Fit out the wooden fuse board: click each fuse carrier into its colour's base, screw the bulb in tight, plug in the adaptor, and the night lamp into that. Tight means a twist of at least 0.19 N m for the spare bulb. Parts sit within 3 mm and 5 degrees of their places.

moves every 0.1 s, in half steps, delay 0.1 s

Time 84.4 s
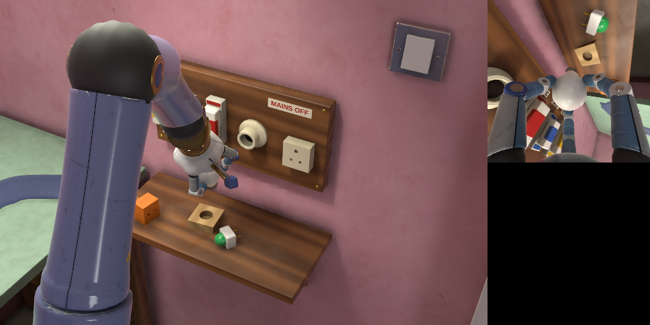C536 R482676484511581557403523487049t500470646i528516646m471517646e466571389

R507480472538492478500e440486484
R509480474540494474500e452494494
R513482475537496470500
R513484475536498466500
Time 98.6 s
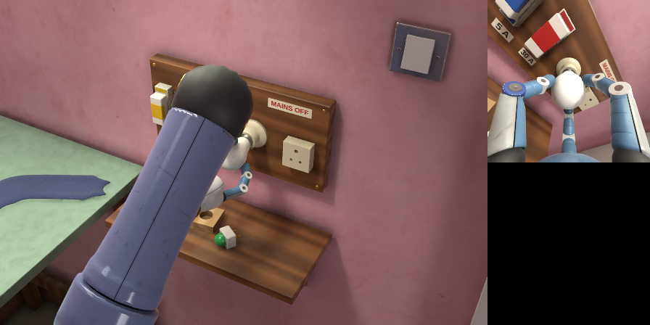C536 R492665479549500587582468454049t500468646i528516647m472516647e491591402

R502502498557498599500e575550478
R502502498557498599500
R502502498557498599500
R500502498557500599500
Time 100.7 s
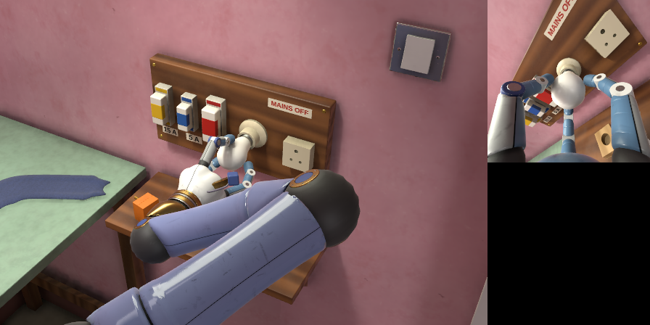C536 R493663479548499588522597489055t500465647i529519647m468518647e520617391

R500500500443502401500t500495500m497502500
R500498500443502401500t500499500i502500500
R500498500443502401500
R500498500443502401500
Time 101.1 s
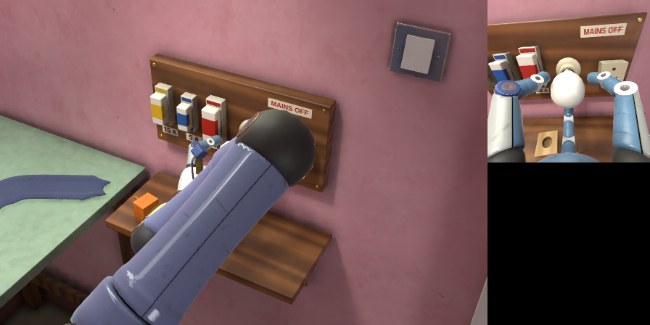C536 R493664479548499588578546458067t500459647i535521647m464521647e506600398

R500500500443502401500
R500500500443502401500
R500500500443502401500
R498500498445502403500
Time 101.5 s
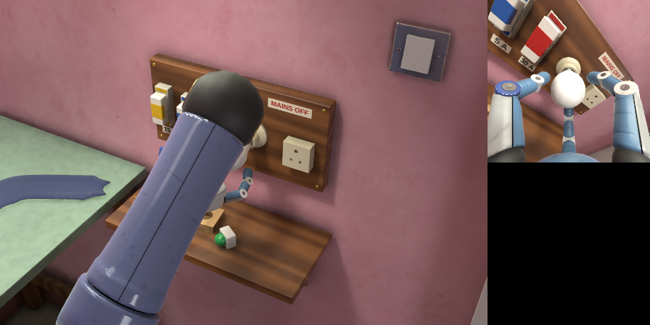C536 R493665479548500587582465455067t500459647i535520647m464521647e491591403

R498500498445502403500
R500500500443502401500
R500498500443502401500
R500498500445502401500e453490510
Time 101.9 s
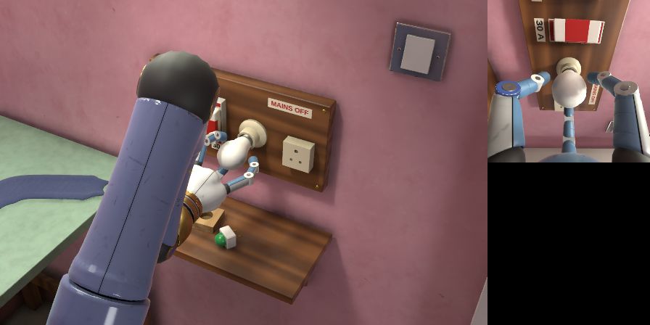C536 R493665479549500587532407482067t500459647i535520647m464521647e478587406

R500500500445502401500
R500500500443502401500
R498500500443502401500
R498500500445502401500
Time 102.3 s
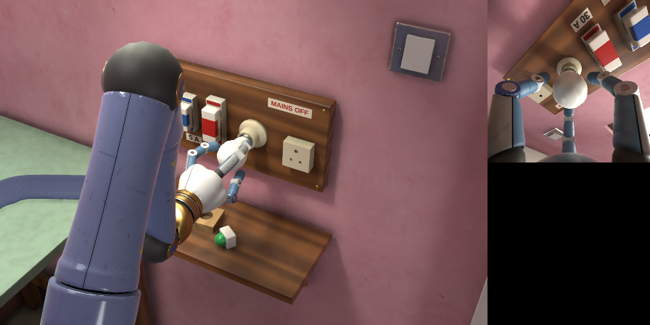C536 R494665478549499587461410521067t500459647i535520647m464521647e467585408

R500500500445502399500
R500500500443502399500e458500504
R500498498443502401500
R500498498445502401500
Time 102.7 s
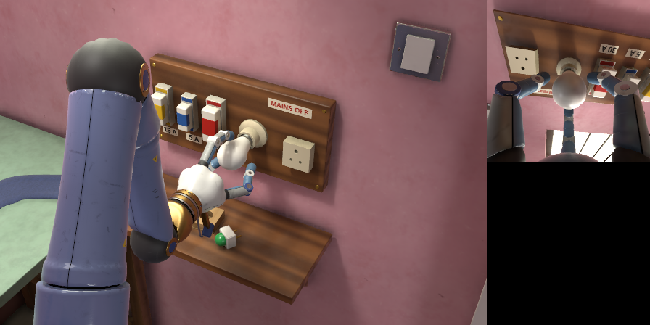C536 R494664478549499587416474547067t500459647i535520647m464521647e458585409

R500500500445502401500
R500500500445502403500
R500500500452502416500
R500500500462502432500
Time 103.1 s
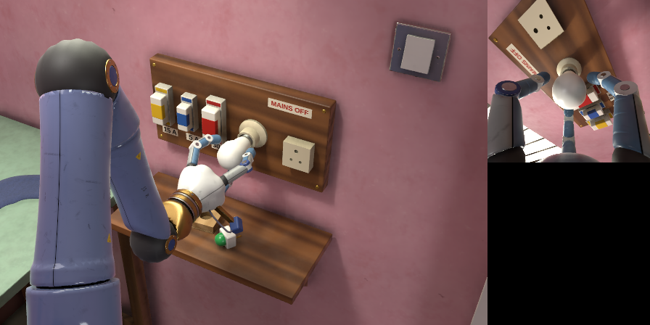C536 R494663478549499587426553542067t500459647i535520647m464521647e447585410

R500500500477500460500
hold
hold
hold
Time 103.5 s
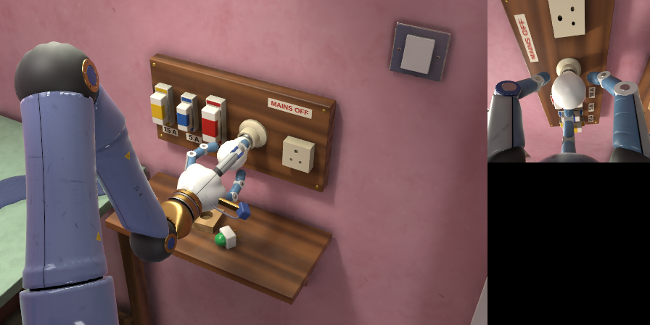C536 R494663478549499587448581529067t500459647i535520647m464521647e442586411

Rt500503500i497498500m503498500
R500500500502500502500t500505500i495497500m505497500
R500500500503500504500t500505500m505497500
R500500500504500507500t500505500i495497500m506497500
R500498500514500528500t500506500i495497500m506497500
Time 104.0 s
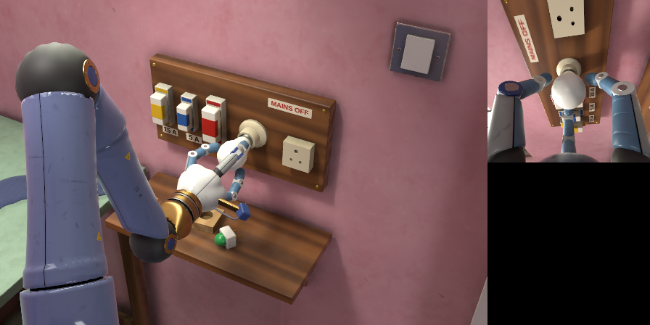C536 R494663478549499587447579530058t500463647i531518647m468518647e443587411

R500500500528500549500t500506500i495497500m503499500
R502500500541500573500t500503500i499499500m501499499e542494497
R500500502551500590500t500504498i492497497m508494497
R500498500555498599500t500509496i486494495m515490494
